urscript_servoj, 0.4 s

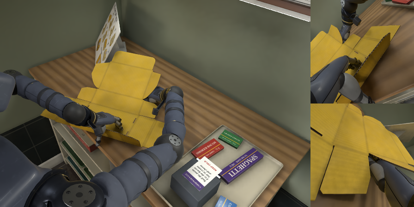R joints 71 16 -70 40 104 -47 -74, 746 -77 857, 34 8 -94, 24 95 17, 29, tips 56 104 74, 27 144 97, 4 153 102, -18 144 98, -40 123 85. L joints 78 25 -93 122 38 -83 82, 453 -10 894, 4 -1 -100, -95 31 -4, 96, tips 15 12 123, 21 -105 124, 4 -106 125, -12 -107 122, -28 -105 102. Torso joints 656. Base. Camera -72 -450 1653, 69 31 -66, 44 -90 3
servoj([1.2412, 0.2743, -1.2232, 0.6977, 1.8136, -0.8236, -1.2982]) # right
rq_move(177) # right
set_thumb([0.056, 0.104, 0.074]) # right
set_index([0.027, 0.144, 0.097]) # right
set_middle([0.004, 0.153, 0.102]) # right
set_ring([-0.018, 0.144, 0.098]) # right
set_little([-0.040, 0.123, 0.085]) # right
servoj([1.3649, 0.4409, -1.6160, 2.1259, 0.6648, -1.4421, 1.4289]) # left
rq_move(0) # left
set_thumb([0.015, 0.012, 0.123]) # left
set_index([0.021, -0.105, 0.124]) # left
set_middle([0.004, -0.106, 0.125]) # left
set_ring([-0.012, -0.107, 0.122]) # left
set_little([-0.028, -0.105, 0.102]) # left
set_torso([0.656])
set_base([0.000, 0.000, 0.0000])

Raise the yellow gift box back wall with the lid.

servoj([1.2553, 0.2557, -1.1844, 0.6461, 1.8559, -0.8832, -1.3251]) # right
rq_move(179) # right
set_thumb([0.057, 0.104, 0.073]) # right
set_index([0.027, 0.143, 0.096]) # right
set_little([-0.040, 0.122, 0.085]) # right
servoj([1.3555, 0.4372, -1.6186, 2.0851, 0.7152, -1.4176, 1.3980]) # left
set_thumb([0.015, 0.013, 0.123]) # left
set_index([0.021, -0.106, 0.124]) # left
set_middle([0.005, -0.107, 0.126]) # left
set_little([-0.028, -0.104, 0.103]) # left
